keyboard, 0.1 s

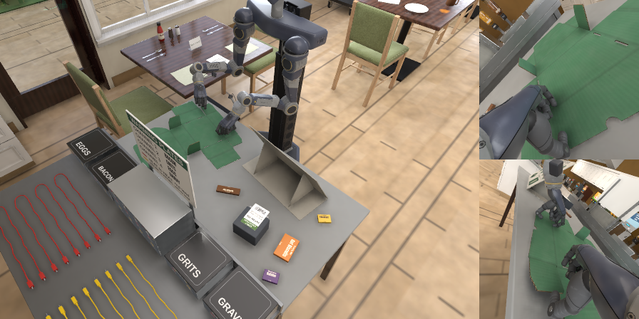R -214 1231 1527, 4 97 -24, 20 -24 -95, 33, tips 15 13 109, 16 79 109, 6 43 74, -10 40 66, -22 39 60. L -77 1254 1324, 0 100 -1, 85 0 53, 33, tips 13 -13 108, 16 -79 109, 6 -44 74, -10 -40 66, -21 -39 60. Base. Camera 2035, 0 75 67, 100 0 0

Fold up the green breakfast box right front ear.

R> d1 r4 x16 L> z6 thumb 0 -1 0
